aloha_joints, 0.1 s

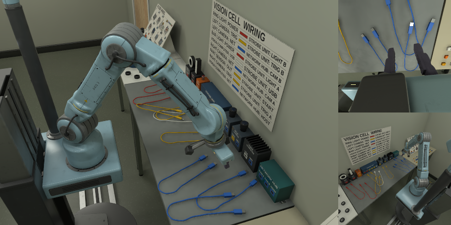R joints 38 29 6 109 8 34 -61, 516 -257 163, 30 3 -95, 9 -100 -1, 38. Torso joints 512. Base. Camera 164 -847 863, 22 76 -61, 96 -29 -1
[0.660, 0.510, 0.100, 1.896, 0.145, 0.600, -1.060, 0.53, 0.512, 0.000, 0.000, 0.000]

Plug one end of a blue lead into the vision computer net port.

[0.659, 0.589, 0.154, 1.866, 0.215, 0.487, -1.061, 0.49, 0.512, 0.000, 0.000, 0.000]
